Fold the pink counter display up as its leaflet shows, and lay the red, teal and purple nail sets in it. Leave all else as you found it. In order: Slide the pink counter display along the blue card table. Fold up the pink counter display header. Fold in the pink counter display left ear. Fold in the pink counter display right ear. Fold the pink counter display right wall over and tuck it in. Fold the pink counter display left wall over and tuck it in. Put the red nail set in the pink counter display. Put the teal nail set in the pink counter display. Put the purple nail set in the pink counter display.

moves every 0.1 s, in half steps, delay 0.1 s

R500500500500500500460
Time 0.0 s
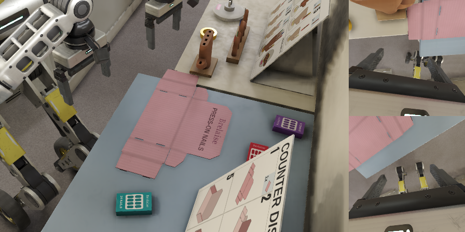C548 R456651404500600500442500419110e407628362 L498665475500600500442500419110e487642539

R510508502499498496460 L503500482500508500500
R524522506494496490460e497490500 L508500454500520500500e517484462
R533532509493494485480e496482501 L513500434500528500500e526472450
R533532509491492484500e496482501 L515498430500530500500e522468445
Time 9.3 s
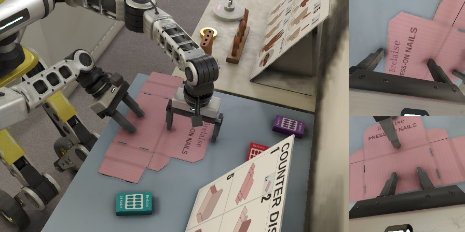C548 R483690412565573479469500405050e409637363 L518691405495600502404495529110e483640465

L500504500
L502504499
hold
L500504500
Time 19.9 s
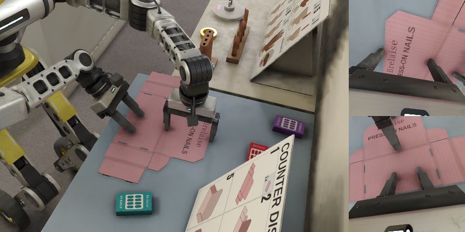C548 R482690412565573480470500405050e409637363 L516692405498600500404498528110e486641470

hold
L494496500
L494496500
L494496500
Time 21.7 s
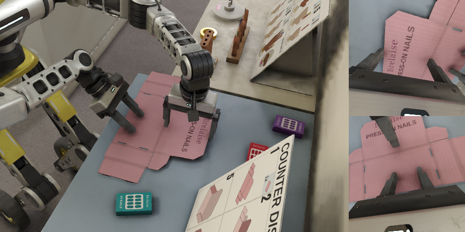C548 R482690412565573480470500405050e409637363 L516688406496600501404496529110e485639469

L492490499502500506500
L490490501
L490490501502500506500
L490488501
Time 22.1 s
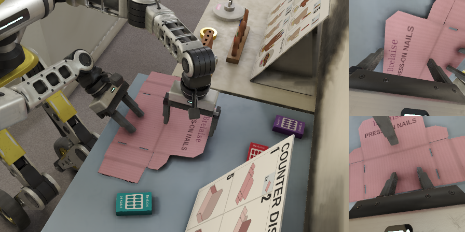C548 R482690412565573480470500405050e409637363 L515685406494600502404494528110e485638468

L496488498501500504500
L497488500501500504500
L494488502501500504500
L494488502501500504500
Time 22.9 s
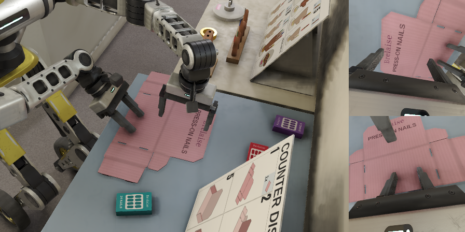C548 R482690412565573480470500405050e409637363 L512680406488599503405488528110e484636467

L491490502503500503500
L491490502503500503500
L493490501501500504500
L491490502501500504500
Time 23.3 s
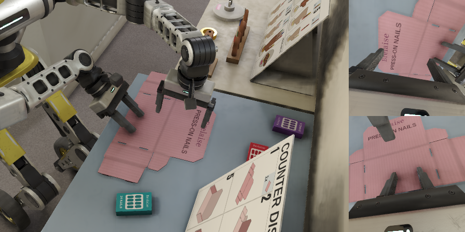C548 R482690412565573480470500405050e409637363 L510677407486599504405485528110e484635467

L491490502501500504500
L491490502
L493492504500500503500
L493492504501500504500
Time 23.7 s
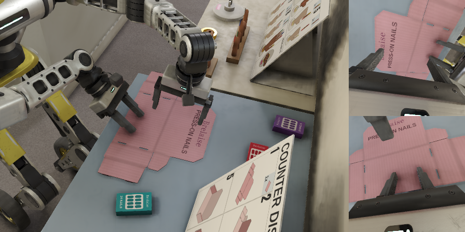C548 R482690412565573480470500405050e409637363 L508675408484599504406483528110e485634468

L491490502
L490490501501500504500
L491492502501500504500
L490492503503500503500
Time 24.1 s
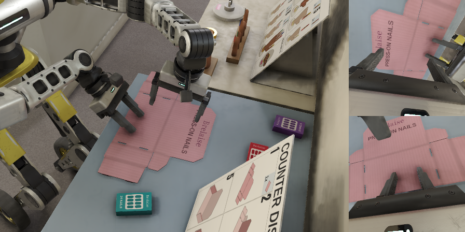C548 R482690412565573480470500405050e409637363 L506673408481598505406480528110e485634468

L490492503503500503500
L491494502
L493496501500500503500
L496498501
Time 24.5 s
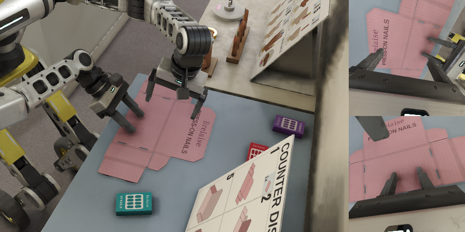C548 R482690412565573480470500405050e409637363 L503671409479598506406479528110e485633469

hold
L500502500
hold
hold
L520524493499500496500
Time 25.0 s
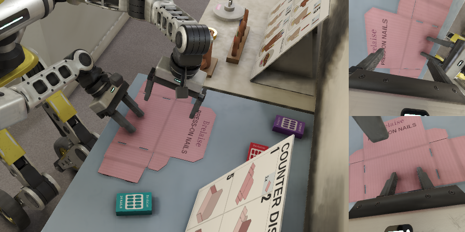C548 R482690412565573480470500405050e409637363 L503671409479598506406478528110e485634469

L538546489498500488500
L544556487497500487500
L542554485496502485500
L542554485496502485500
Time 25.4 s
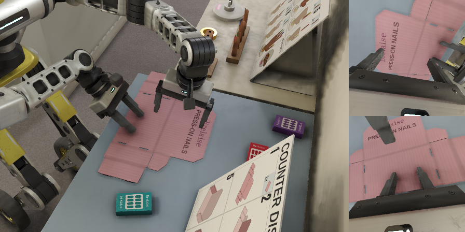C548 R482690412565573480470500405050e409637363 L511681407488599504405487529110e484637467

L539550488496500485500
L525536492
L510520494500500497500
L503514497
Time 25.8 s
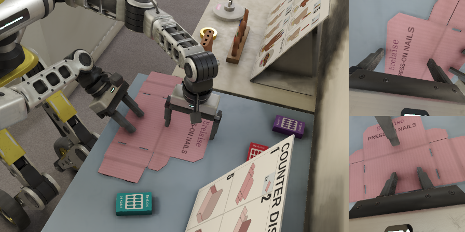C548 R482690412565573480470500405050e409637363 L517689405494600502404494529110e483640465

L503514500
hold
hold
hold
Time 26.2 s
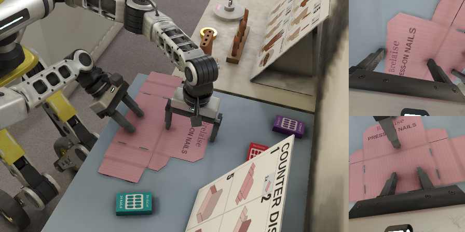C548 R482690412565573480470500405050e409637363 L517691405494600502404494529110e483641465

hold
L500504500
L500506500
L502506499
L502504499
L502506499
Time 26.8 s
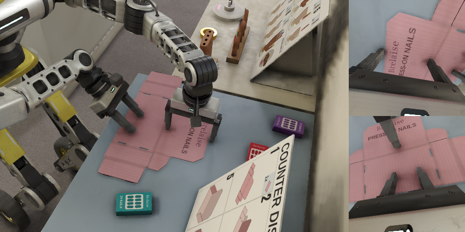C548 R482690412565573479470500405050e409637363 L517691405495600502404494529110e483641465

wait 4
L500504500
L497504500
L494504502
L491504502
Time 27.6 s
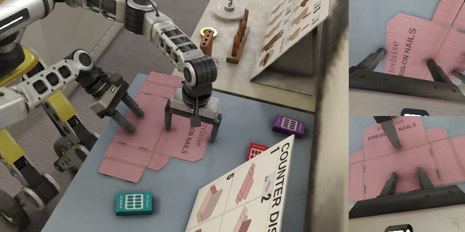C548 R482690412565573479470500405050e409637363 L517691405495600502404495529110e484642466

hold
hold
hold
L496504501
hold
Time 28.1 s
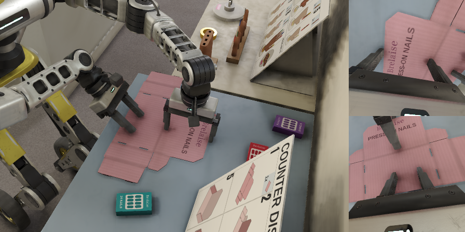C548 R482690412565573479470500405050e409637363 L516691405495600502404495529110e484642467

hold
L493504501
hold
hold
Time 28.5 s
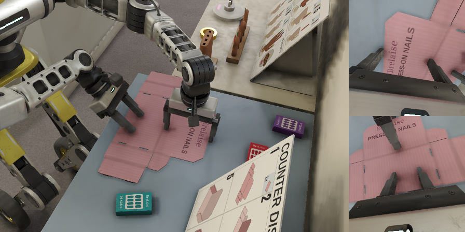C548 R482690412565573480470500405050e409637363 L516691405496600502404496529110e484642467

hold
L496506501
L496508501
L494510500
L493512501
L493514501
L496516501
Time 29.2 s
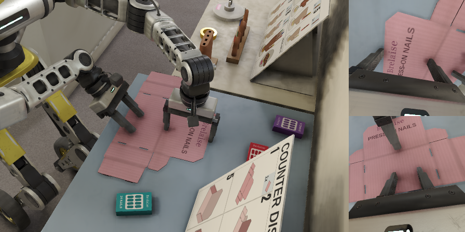C548 R482690412565573479470500405050e409637363 L516692405497600501404496529110e484642468

hold
R500518497
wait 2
L493516501
L488516502
L484514503
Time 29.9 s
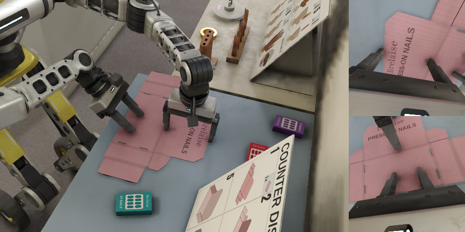C548 R482690412565573479470500405050e409637363 L516692405498600501404497529110e485643468

L483514504
R500516497
hold
L485514504
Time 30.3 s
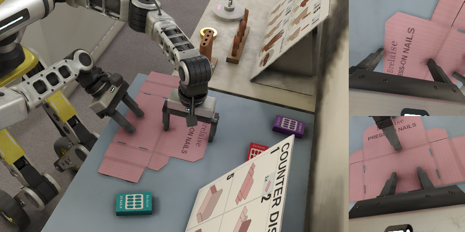C548 R482690412565574479470500405050e409637363 L516692405498600500404498529110e485643469

hold
L485512504
L485510504
L485508504
L484506503
hold
L488504502
L488502502
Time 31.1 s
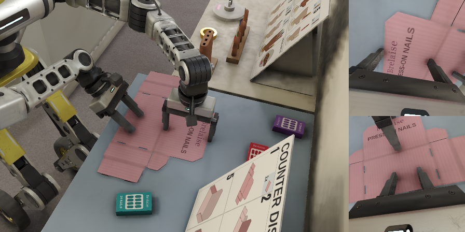C548 R482690412564574480470500405050e409637363 L516692405497600501404497528110e485643469

L486500502
R502514496 L486498502
L487496500
L490496501
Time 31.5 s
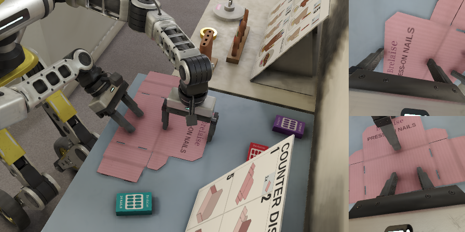C548 R482690412564574480470500405050e409636363 L515691406496600502404496528110e485642469

L487496500
L487494500
L487494500
L487492500
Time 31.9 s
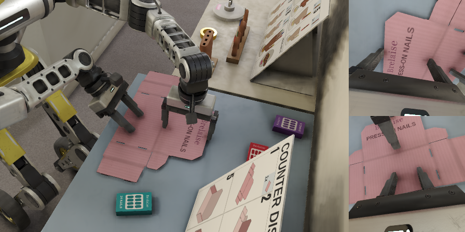C548 R482690412564574480469500405050e409636363 L515689406496600502404496528110e485642469

L487492500
L494492500
L498492501
R503516497 L496494501
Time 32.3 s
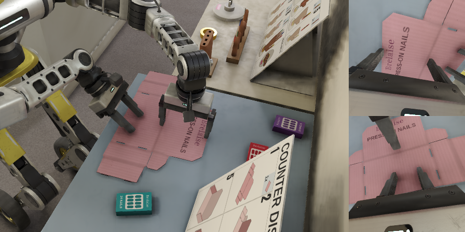C548 R482690412564574479469500405050e409637363 L513687406495600502404494529110e485641469

hold
R502516496
hold
hold
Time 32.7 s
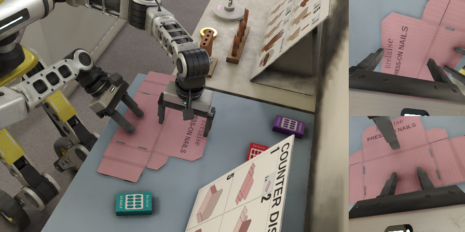C548 R482690412564574479469500405050e409637363 L513687406494600502404494529110e486641470

hold
R497514497
R492514496
R483512496500502503500
R473512496
R470512499501502504500
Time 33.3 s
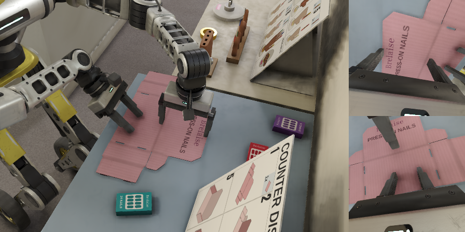C548 R480690412565573479469500405050e408636362 L513687406494600502404494529110e486641470

R469512497
R467514499501502504500
R466514500500504503500
R465514498
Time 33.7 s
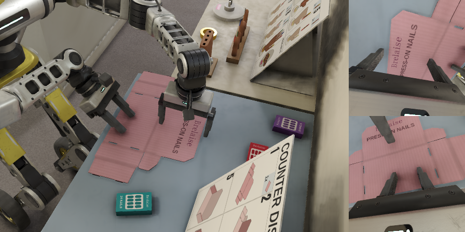C548 R474690412565573478468500405050e407636361 L513687406494600502404494529110e486641470

R467514499501502504500
R469512497502502506500
R473512499
R480512498
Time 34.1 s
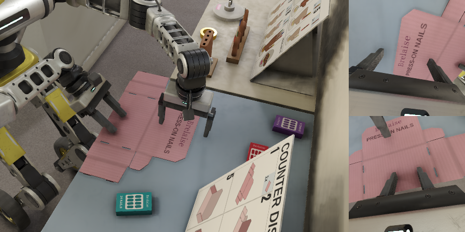C548 R469690412565573477466500406050e405636359 L513687406494600502404494529110e486641470

R486512499501502504500
hold
hold
hold
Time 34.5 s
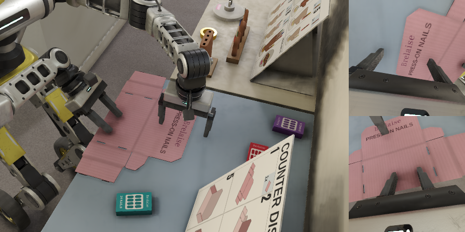C548 R467690412564573477466500406050e405636359 L513687406494600502404494529110e486641470

R494512500
R493512501
R490512501501502504500
R486514502
R484514503501502504500
R484512503
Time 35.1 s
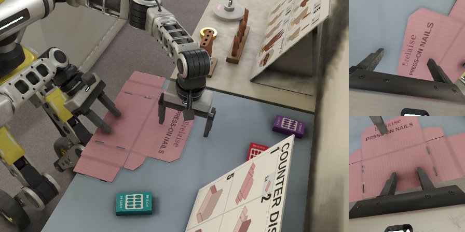C548 R466690412564573476465500406050e405636359 L513687406494600502404494529110e486641470

R484512503502502506500
R484512503
R487514503501502504500
R488514502
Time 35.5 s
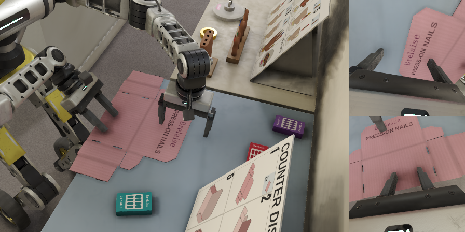C548 R464690412564573475464500407050e405636359 L513687406494600502404494529110e486641470

R491512502501502504500
R491512502
hold
hold
R496510501 L498494504494488505500
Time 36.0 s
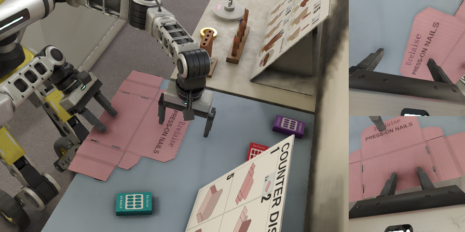C548 R463690412563573475463500407050e405636359 L513687406494600502404494529110e486641470

R496508501 L496486508489476512500
R496504501 L495484512487470516500
R497502500501500502500 L493486511487470516500
R499500498 L495486512486472514500
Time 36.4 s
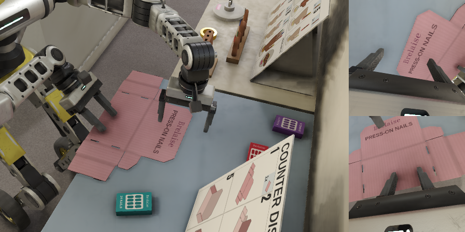C548 R463690413563574475463500407050e405636359 L512684408486599493402487512110e489643477

R500498500500500500500 L496484511488472513500
R497496503499498498500 L496484511489472515500
R494496505499498496500 L496488511487472516500
R494498505499498496500 L496488514486472514500
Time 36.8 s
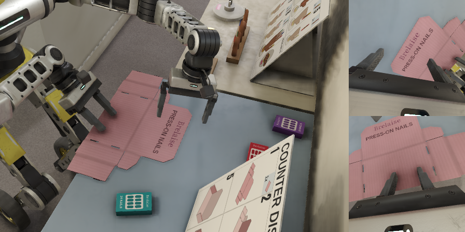C548 R463689413564573475464500407050e405636359 L511681410479596480403477493110e492646486

R495500507499498496500 L495488512486470514500
R492500506 L496490511487470516500
R492500506497498497500 L498490510487472516500e505512546
R494500505499498496500 L498490510488472513500
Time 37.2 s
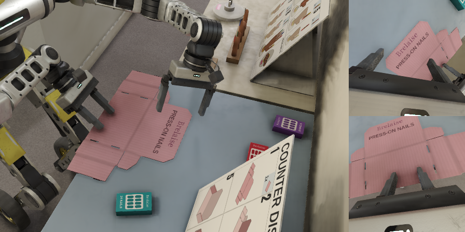C548 R461689414566571475465500406050e405636360 L510678413474590465410465475110e494649496

R494498505499498496500 L496492511489472515500
R493498504499498496500 L496494511487472516500
R492500506499498496500 L499494511486472514500
R492500506499498496500 L499496511486472514500
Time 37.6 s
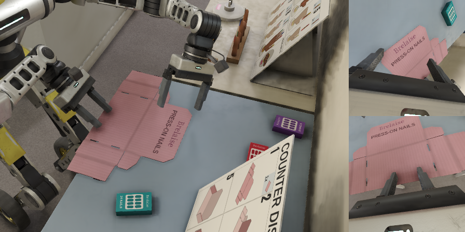C548 R460689415569568476466501406050e406637360 L509676415474583451422452460110e494653505

R494500505497498497500 L499496511486472514500
R494498505496498495500 L501498510487472516500
R494500505499498496500 L501498510489472515500
R495502504 L500498513488472513500
